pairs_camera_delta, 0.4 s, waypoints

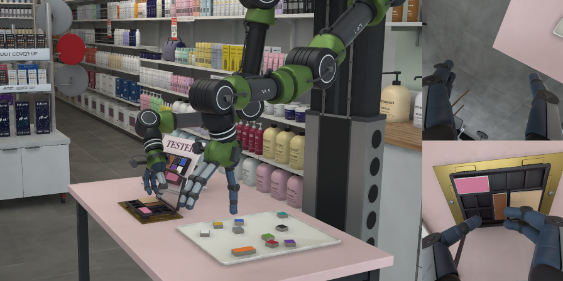R -175 178 1851, -1 98 19, -46 -18 87, 34, tips 0 -26 130, 12 25 130, -12 25 130. L 1 138 1251, -22 97 -3, 68 17 72, 126, tips 0 75 145, 12 -74 147, -12 -74 147. Base. Camera 1439, 1 -98 -19

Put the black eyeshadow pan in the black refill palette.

R: position x=+89 y=+11 z=-117 rotation rx=-0.1 ry=-3.4 rz=-0.5 grip=+1 thumb thumb_x=+0 thumb_y=+0 thumb_z=+0 index index_x=+0 index_y=+0 index_z=+0 middle middle_x=+0 middle_y=+0 middle_z=+0 | L: position x=+0 y=+0 z=+0 | base forward=+0 left=+0 turn_left=+0.0
